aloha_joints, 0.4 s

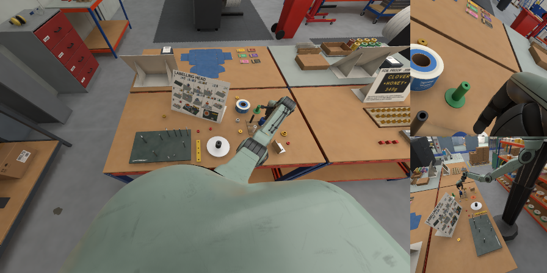R joints 67 46 49 15 -61 -25, 442 -680 118, 0 0 -100, 71 -71 0, 13, tips 19 33 149, 20 78 150, 8 53 90, -13 49 80. Torso joints 755. Base. Head -26 59. Camera 90 -30 859, 45 -23 -86, -45 -89 0
[1.163, 0.801, 0.862, 0.253, -1.070, -0.432, 0.11, 0.019, 0.033, 0.149, 0.020, 0.078, 0.150, 0.008, 0.053, 0.090, -0.013, 0.049, 0.080, 0.755, 0.000, 0.000, 0.000, -0.462, 1.038]

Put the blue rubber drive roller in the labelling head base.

[1.160, 0.810, 0.829, 0.261, -1.038, -0.437, 0.12, 0.019, 0.033, 0.149, 0.020, 0.079, 0.150, 0.008, 0.052, 0.089, -0.013, 0.049, 0.080, 0.755, 0.000, 0.000, 0.000, -0.462, 1.038]
